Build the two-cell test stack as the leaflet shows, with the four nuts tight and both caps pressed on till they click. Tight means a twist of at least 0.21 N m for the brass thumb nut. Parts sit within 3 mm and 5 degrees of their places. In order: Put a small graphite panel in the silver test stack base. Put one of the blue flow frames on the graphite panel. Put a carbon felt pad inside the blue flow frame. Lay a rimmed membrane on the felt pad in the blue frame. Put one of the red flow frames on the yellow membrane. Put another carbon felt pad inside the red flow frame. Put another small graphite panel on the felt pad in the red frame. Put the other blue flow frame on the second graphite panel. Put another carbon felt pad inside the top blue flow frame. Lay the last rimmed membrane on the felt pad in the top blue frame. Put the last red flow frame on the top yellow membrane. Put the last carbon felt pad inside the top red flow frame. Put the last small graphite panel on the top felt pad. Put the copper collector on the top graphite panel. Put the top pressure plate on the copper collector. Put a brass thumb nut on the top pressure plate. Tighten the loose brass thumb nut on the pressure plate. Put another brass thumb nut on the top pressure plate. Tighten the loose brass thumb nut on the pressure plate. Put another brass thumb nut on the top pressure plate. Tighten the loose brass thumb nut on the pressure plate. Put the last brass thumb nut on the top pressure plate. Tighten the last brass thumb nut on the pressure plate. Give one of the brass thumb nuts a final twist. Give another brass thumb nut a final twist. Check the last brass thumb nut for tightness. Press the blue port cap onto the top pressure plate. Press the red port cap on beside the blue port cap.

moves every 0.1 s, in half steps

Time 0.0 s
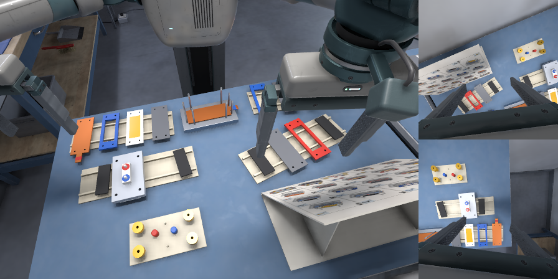C555 R404593323500600500400500500128e342562369 L535582300500600500400500500128e594549350

R501498501 L500498503
L500498503 B495501505
B483502517
B467502533
B455503545
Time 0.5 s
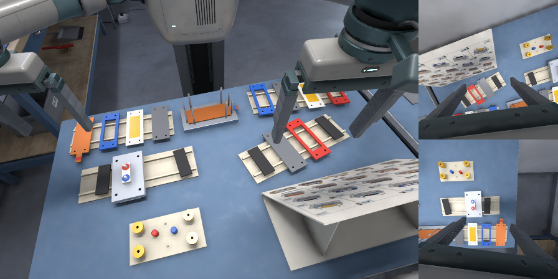C555 R414594327500600501400500494128e348562369 L546583313501600501400501493128e600549363

B449503550
B450503548
B459503540
R496506493 B473502527
hold
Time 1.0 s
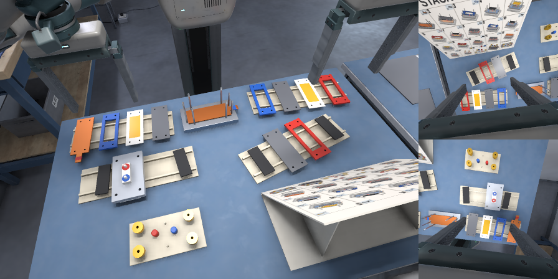C555 R435593342500600500402499480128e365562373 L568582347500600500402500479128e614549406

hold
hold
hold
hold
hold
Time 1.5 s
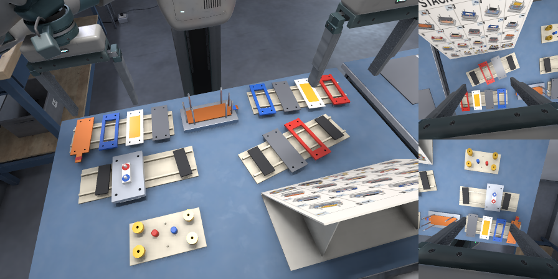C555 R434593341500600500402500480128e364562372 L567582345500600500402500479128e615549407

hold
hold
hold
hold
hold
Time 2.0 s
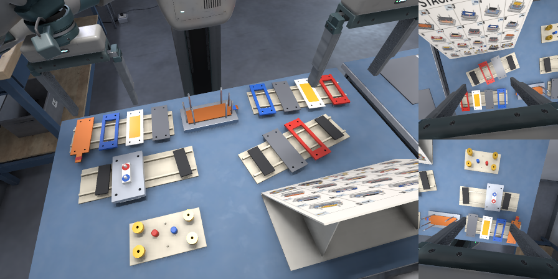C555 R434593341500600500402500480128e365562373 L567582345500600501402501479128e614549407

hold
R498500504500500500460 L499502501500500500460
R486510515500500500460e481490517 L487520498500496500460e496502496
R469524528500502500460e457478536 L475544496500490500466e496500496
R448538547e429470559 L461572492500486500500e494490497
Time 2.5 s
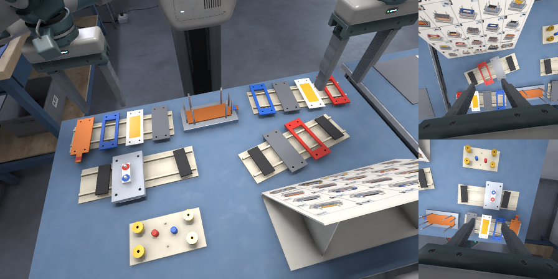C555 R431596343499600500402499480076e361560375 L565587344500600501403501476076e614549407

R435552562e416482571 L452590489500482500500e490486495
R427564569500502500500e414502581 L451602488500480500500e485504486
R426574570501504499500 L451604488499480501500
R429582564 L457612488499482501500
R432586559 L462614488499484501500
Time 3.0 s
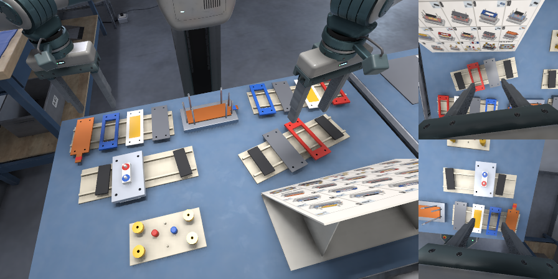C555 R416611357500600500402500482076e343561392 L554610341501600501407501463076e612552404

R442588549500502500500 L471612491499488501500
R455588540 L476604495499490501500
R470592530 L486600499
R481594520 L491596502499494501500
R488584514 L496584501
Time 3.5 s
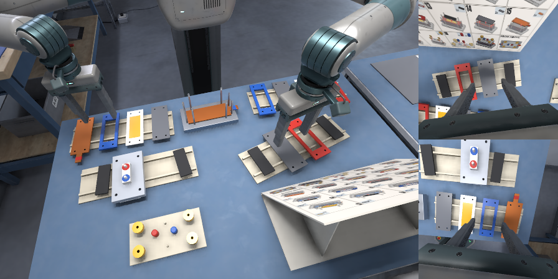C555 R407632364500600500401500483076e334568405 L550632340500600501410500457076e609564401

R494568508 L496568501
R497540506 L497542500
R500518503
hold
hold
R501498501
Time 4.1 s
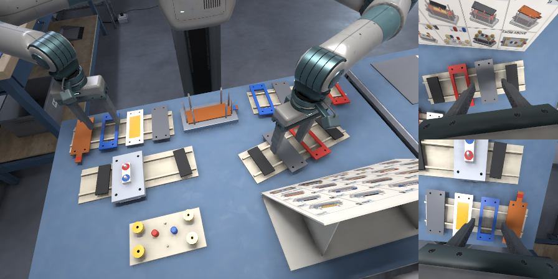C555 R406639364500600500401500483076e333570407 L550639340500600500410500456076e609570401

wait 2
L501498504
R503496503
L503496506
hold
R503496503
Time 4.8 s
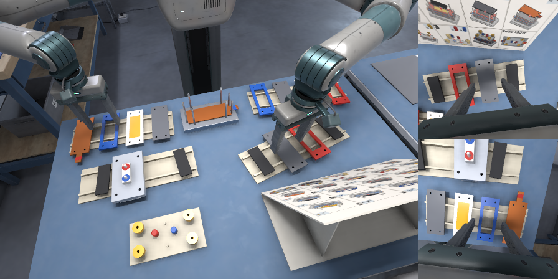C555 R407639364500600500401500483076e333570407 L550639340500600500410500456076e609569401

L501498501
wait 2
L501518504
L502536509500498500500
L504548507
L506542503
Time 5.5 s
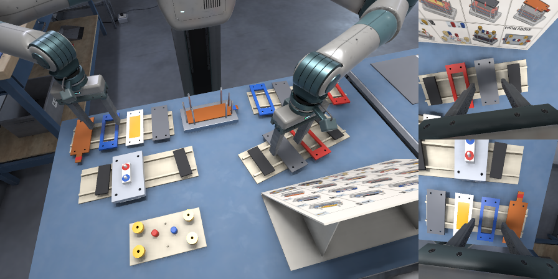C555 R407639364500600500401500483076e333570407 L550644341500600500410500456076e609572402

L504530502
L503514503499500499500
R500498503
hold
L501498501500500500500
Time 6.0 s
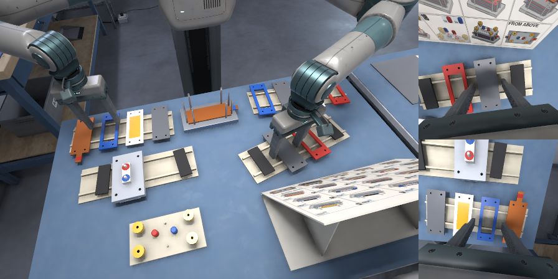C555 R407639364500600500401500483076e333570407 L550648341501600500410501456076e609574402

hold
hold
L501498501500500500471
hold
hold
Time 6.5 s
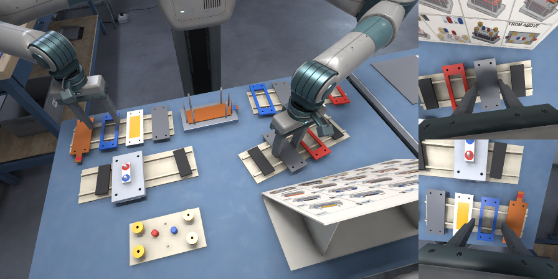C555 R407639364500600500401500483076e333570407 L550648341501600500410501456057e609574402

hold
L500482503
L500456503
L493424507500494500500e499458496
Re502498496 L481398515500486500500e496442493
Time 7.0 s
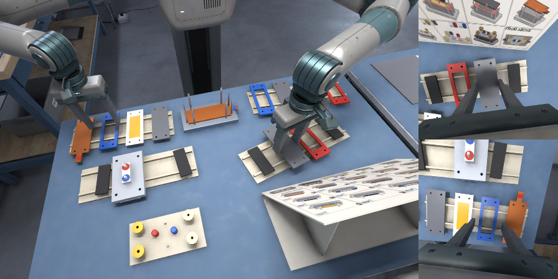C555 R407639364500600500401500483076e333570407 L550640341501600500411501454057e609571402

L462392526500472500500
L437400541501458501500
L415420555501444501500
L398446566500434503500
L384466572497428503500
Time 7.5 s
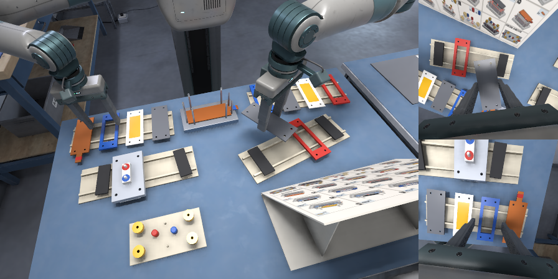C555 R407639364500600500401500483076e333570407 L533622351500600500434500425057e605560398

L380480576496426504500
L381486578496426504500
L386492579496424504500
L387498581496424504500
L387502581494426503500
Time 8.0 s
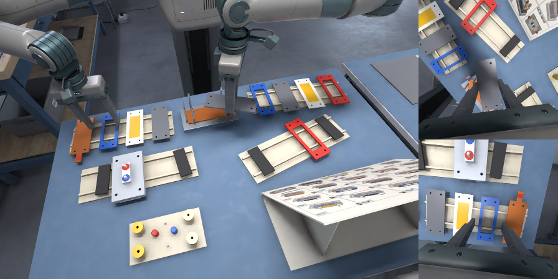C555 R407639364500600500401500483076e333570407 L508621367500600495484495401057e592557390

L397506574494432503500
L415506561497444503500
L437512544499458501500
L456522529501470501500
L472524517501480501500
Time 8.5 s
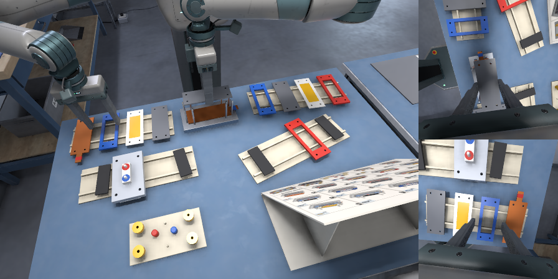C555 R407639364500600500401500483076e333570407 L491624377502600494519494402057e576557384

hold
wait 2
L501498504
hold
hold
L510500508
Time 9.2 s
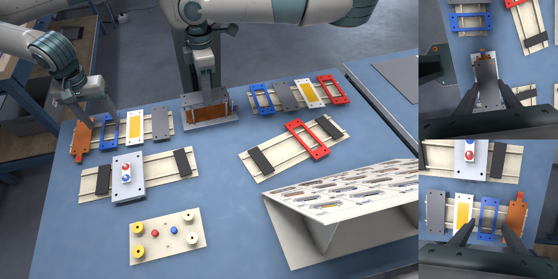C555 R407639364500600500401500483076e333570407 L490625378501600494522494403057e574558383

L517504509
L517504509
hold
hold
hold
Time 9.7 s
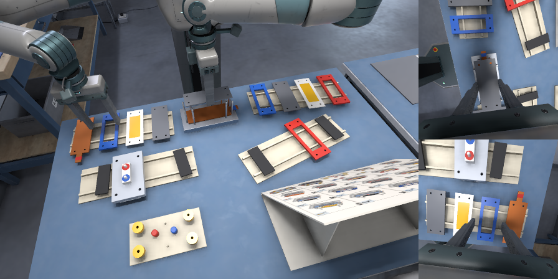C555 R407639364500600500401500483076e333570407 L492626379501600494522494403057e576559384

L500496500
L500496500
L500498500
L501504501
L503506503
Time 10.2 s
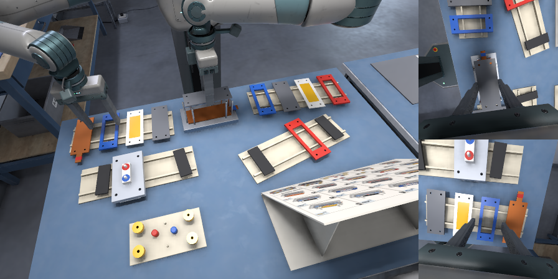C555 R407639364500600500401500483076e333570407 L492626379501600494522494403057e576559384

L501506504
L501508504
L498512504497500500500
L500516503
L501520501
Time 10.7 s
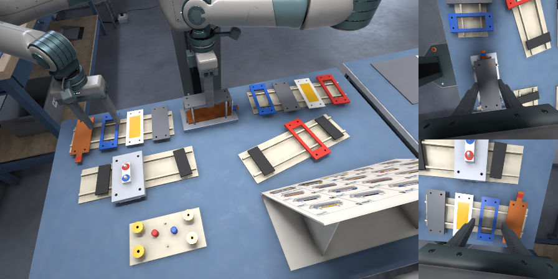C555 R407639364500600500401500483076e333570407 L492629379501600493522493403057e576560383

L501530501503500500500
L501540501506500500500
L501546501507500502500
R501500501 L501548501507500502500e504534502
R503516503 L503548500507500502500e508534503
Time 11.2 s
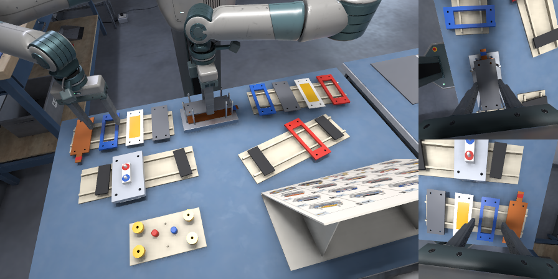C555 R407639364500600500401500483076e333570407 L492637379501600497522497403057e576567383

R503534503e504516496 L503548500507500502500e503532503
R503546503 L501538501
R501546501 L501526501
R501530501 L501512501
R501514501
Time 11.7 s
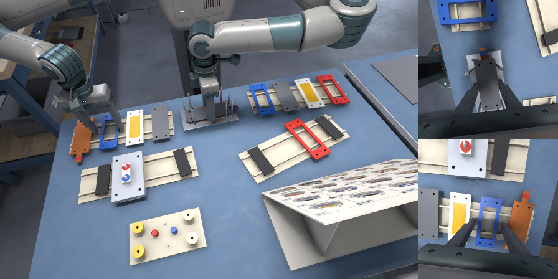C555 R407647365500600500401500483076e334573406 L492644379500600500522500402057e577571384

hold
hold
hold
R501498501500498500471 L501506501500500500514
L501506501500500500511
hold
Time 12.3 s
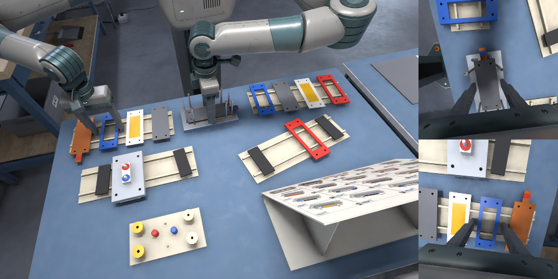C555 R407648364500600500402500482076e334573406 L492645379500600501522501403068e577572384

L501498501497500500500
hold
hold
hold
hold
R503484503 L501484501
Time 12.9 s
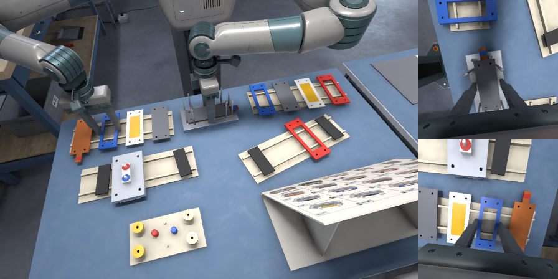C555 R407648364500600500402500482057e334573406 L492645378500600500522500402068e577572384

R504462502500502500500 L501458504
R511432503499506501500 L503426506
R521404508500512500500 L504396507
R542392513501522501500 L512384495500508500500
R569396516501534501500 L523384474500520500500
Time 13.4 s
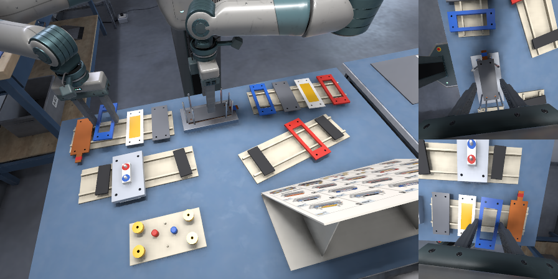C555 R410633365500600500401500489057e335570404 L493630379500600500521500402068e578562384

R594418518500544500500e562482414 L542414448501540499486
R615446520501554499500e574486403 L562458425501558499500
R625468522500560497500 L575498410500572500500
R626484523499564496500 L580520404500578500500
R628490525499566496500 L580526404500582500500
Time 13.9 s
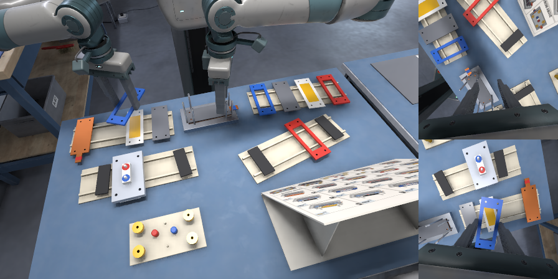C555 R433622369500600499404500528057e351567384 L505621363500600501480500402054e586558387

R627492528499566496500 L580530406499582499500
R629492526499566496500e618496413 L581534405499582499500
R632492521497566494500e624490420 L581536402497580500500
R634494520497566494500 L580542406497578500500
R631496522496566496500 L577550415497572500500
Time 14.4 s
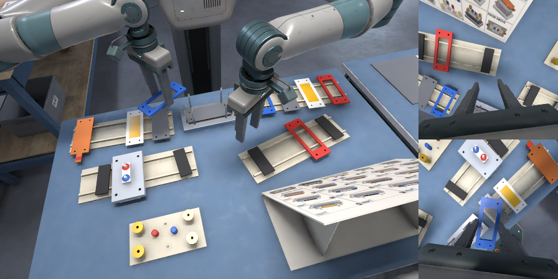C555 R461621373502600497429503570057e376566365 L522628342500600501428501431054e592563390

R629498524496566496500 L563558435497560500500
R625498522496564496500 L545560457499540499500
R612502520497558497500 L524550476499524499500
R590506519497546497500 L509530489
R566514516499534499500 L501512499497504500500
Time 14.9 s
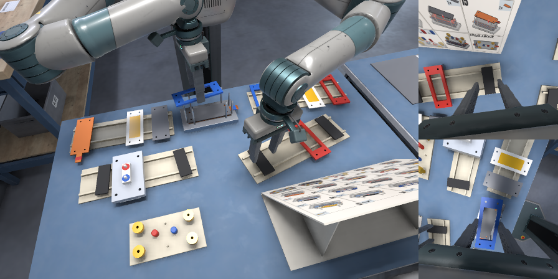C555 R486621377501600494466506594057e406565355 L531640332500600501411501455054e592569390

R545520514499524499500e556510493
R529522509499516499500e531510496
R515514505
R507504505500504500500
hold
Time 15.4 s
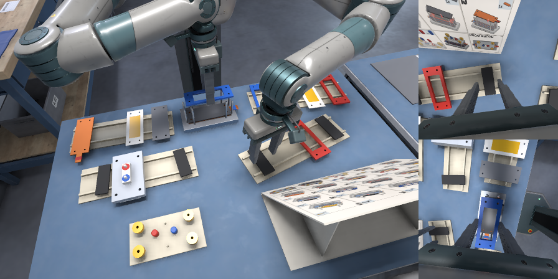C555 R493625379501600493478507597057e413567354 L531640332500600500411500455054e593570391

R500498503
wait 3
R499498501 L499498501
R497500503
hold
L499498501
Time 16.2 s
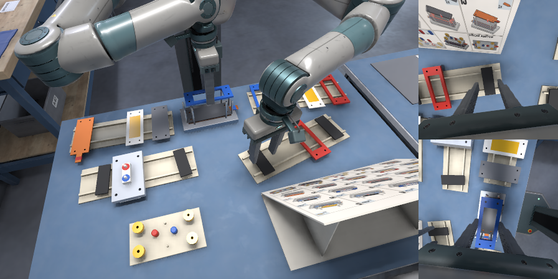C555 R493625379501600494478506597057e413567354 L531640332500600500411500455054e593570391

R499498501
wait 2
R496496501
R494496500
R494496500
hold
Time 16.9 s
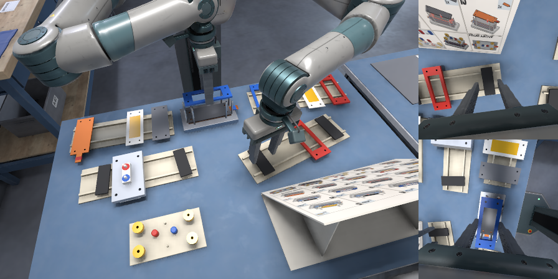C555 R492625378501600494478506597057e412567354 L531640332500600500411500455054e593570391

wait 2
R499500501
R499502501499498499500
R497506503
R498508504
R498506504500500500500
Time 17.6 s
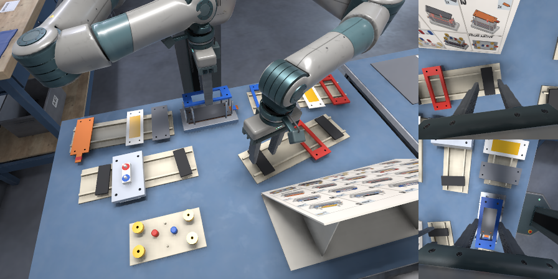C555 R491626378501600493477507597057e412567355 L531640332500600500411500455054e593570391

R498506504
R498506504
R498510504
R498514504
R498520504
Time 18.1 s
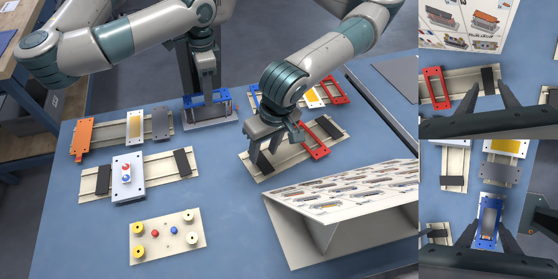C555 R491628379502600493478507597057e411569355 L531640332500600500411500455054e593570391

R498530504503498500500
R498540504506498500500
R498546504507498502500
R497550503508498503500 L499500501
R497548503507498502500 L499512501
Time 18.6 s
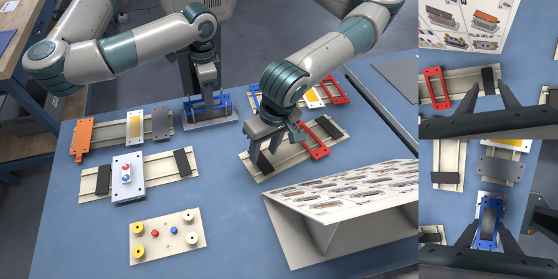C555 R492636379501600496478504597057e411575355 L531640332500600500411500455054e593570391

R499546501507500502500 L499526501
R499536501 L500534500
R499526501 L501534501
R499514501 L501522501
hold
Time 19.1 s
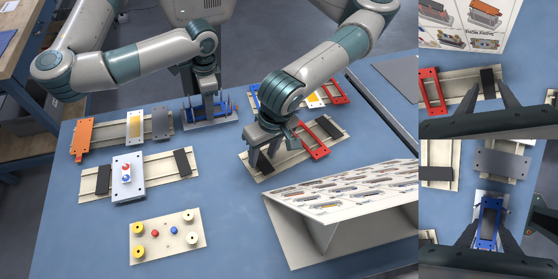C555 R492643379500600499478501598057e410580356 L531647332500600500411500455054e592573391

hold
L500500500
hold
hold
R499504501503500500514 L499498501500500500475
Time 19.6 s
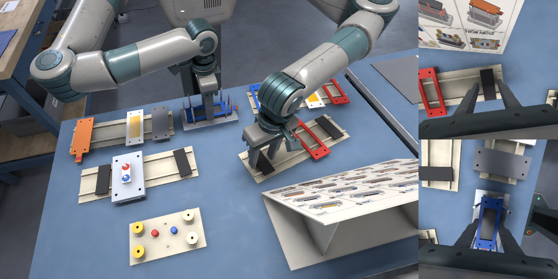C555 R492644379500600499478501598057e410580356 L531647331500600500411500455054e592574391

R499504501503500500511
hold
hold
R498482504
R497460503 L500498503500500500493
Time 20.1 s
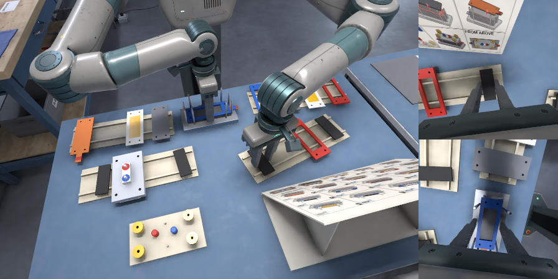C555 R491643379500600500478500598068e410581356 L531647331500600500411500455035e592574391

R497428500 L501482504500500500504
R499400499 L500454506
R489386497499490501500 L494420511500494500500
R469384498499476501500 L486394521500486500500
R438408497500456500508 L473386535500474500500
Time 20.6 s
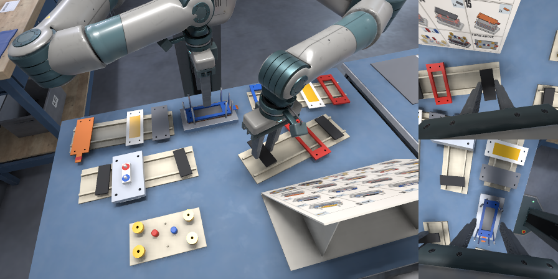C555 R488622378500600499470501595068e409568355 L530634333500600500413500451035e593568391

R408446491500436500500 L456396550500460500500
R386484487501422501500 L440420568501444501500
R379506483501416501500e370512542 L428442584500432503500e492468497
R376512482501414501500 L419464598500424506500e488474495
R378510481499412501500 L414476602498420507500e482482492
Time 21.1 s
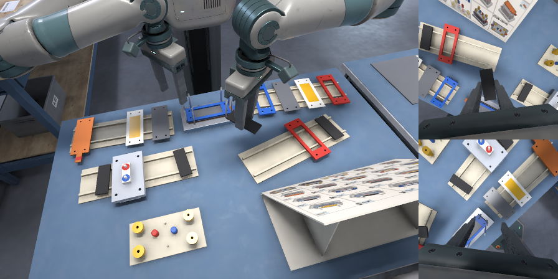C555 R464619374501600500422500563076e384566362 L516619349499600498443498418035e592558390

R375510481499412501500 L410484603498418507500
R371512476499412501500 L411486602497416506500
R374526477500414503500 L413492600496418504500
R381542478500418503500 L414498596494420505500
R400560485500430503500 L428508584494430505500
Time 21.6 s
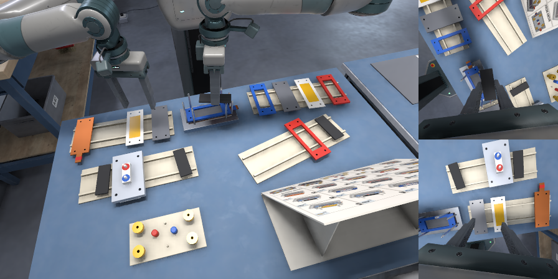C555 R437625369501600500400501504076e356570379 L497617370498600493501493400035e584554387

R423576492500444503500 L450522561494448505500
R448578496499462501500 L471534540494466503500
R473572497499478501500e477526529 L486544523494480503500
R489552499e491518514 L492548512494490503500
R496528501e497510506 L497552508494496503500
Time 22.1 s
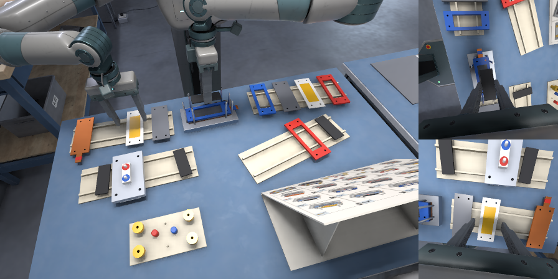C555 R428640368500600500402500482076e347576389 L491626377498599488522489403035e577557384

Re497502503 L500554506
L501552504496500501500
L501550504
L500548503
L500538503
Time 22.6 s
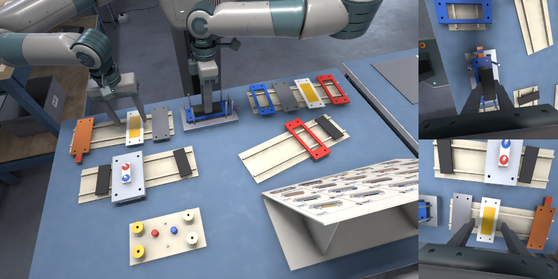C555 R428641368500600500402500482076e346576390 L491637377498599486522487403035e577565384

L500522503
hold
hold
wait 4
R504498502
L504498502
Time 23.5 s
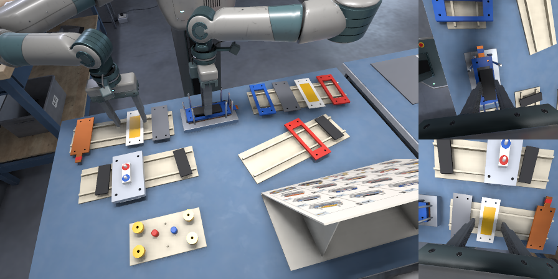C555 R428641368500600500402500482076e346576390 L491639377497599486522486403035e577568384

R504498502
hold
hold
L500498503
hold
L501500504
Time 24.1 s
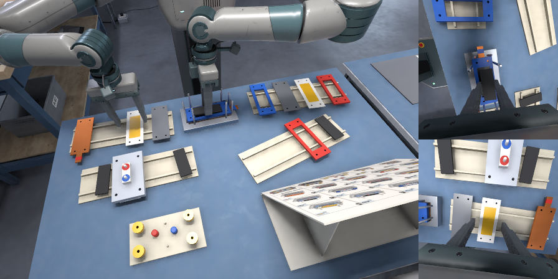C555 R428641368500600500402500482076e347576389 L491639377497599486522486403035e577568384

L503502506
L504506507
L504506507
L504506507
L504502510
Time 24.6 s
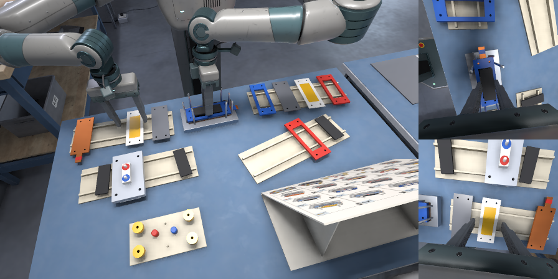C555 R428641368500600500402500482076e347576389 L491640378497599486522487403035e577568384

L505500509504498499500
L504502507511498498500
R501506504 L503504503519500497500
R500520506 L503506503523500495500
R498532507 L501504501520500498500
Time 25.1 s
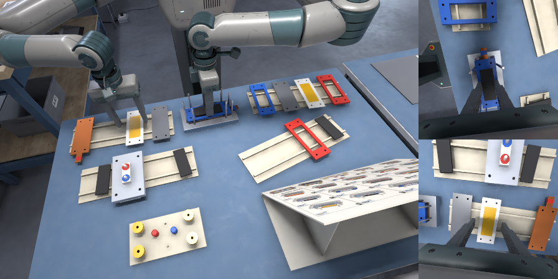C555 R428643368500600500402500482076e346577390 L492642379500600496522497403035e577569384

R500536506 L501504501
R500530503
hold
hold
hold
hold
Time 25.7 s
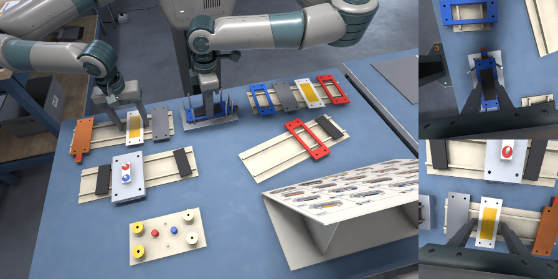C555 R428648368500600500402500482076e346579390 L492642379499600500523500403035e577570384

R503498503500500500474 L501500501500500500514
L501500501500500500511
hold
R501498501
hold
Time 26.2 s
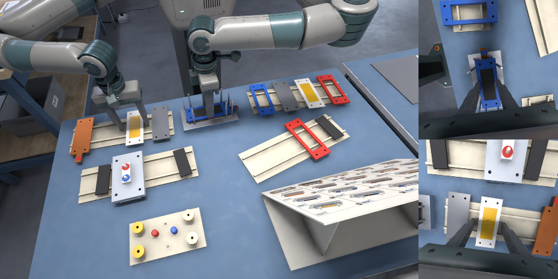C555 R428648368500600500402500482076e346579390 L492642379500600500523500403046e577570384

hold
hold
hold
R503484503 L501486501
R503460503500502500492 L501460501
